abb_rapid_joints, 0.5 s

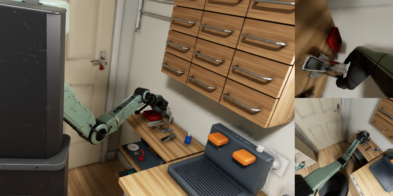R joints 45 34 77 -10 -49 -55, 600 -604 104, -9 -80 -59, 99 -12 0, 35, tips 19 18 148, 20 91 150, 8 53 89, -13 48 80. Torso joints 553. Base. Camera -593 -187 701, 90 -21 -38, -16 -97 16
MoveAbsJ [44.9,33.7,76.8,-10.3,-49.0,-55.4], vmax, fine, tool0;
g_MoveTo 35.1;
Set_thumb [19.4,17.7,148.4];
Set_index [19.6,90.8,149.8];
Set_middle [8.2,52.8,89.0];
Set_ring [-13.3,48.4,79.6];
Set_torso [553.0];
Set_base [0.0,0.0,0.0];

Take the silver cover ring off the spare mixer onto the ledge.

MoveAbsJ [44.9,33.7,77.9,-10.1,-50.0,-55.7], vmax, fine, tool0;
g_MoveTo 18.0;
Set_thumb [22.3,53.1,140.7];
Set_index [24.5,56.5,140.4];
Set_middle [8.2,52.9,80.8];
Set_ring [-13.3,48.5,73.7];
Set_base [0.1,0.0,0.0];
